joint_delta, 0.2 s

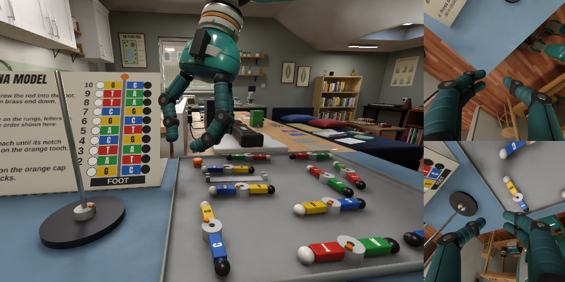R joints 102 69 -77 110 -69 69 17, 449 -112 152, -5 35 -94, -74 -65 -20, 30, tips 0 -24 146, 12 23 147, -12 23 147. L joints 109 85 -66 97 -72 106 -115, 464 333 291, 0 1 -100, -91 -42 0, 30, tips 0 24 145, 12 -23 147, -12 -23 147. Torso joints 447. Base. Head -24 15. Camera 191 -38 217, 88 -39 -26, -40 -91 0

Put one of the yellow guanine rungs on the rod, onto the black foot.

R530440458464470603373501t500500500i500501500m500501500 L497499499500500498500501t500500500i500499500m500500500 T501 B500500500
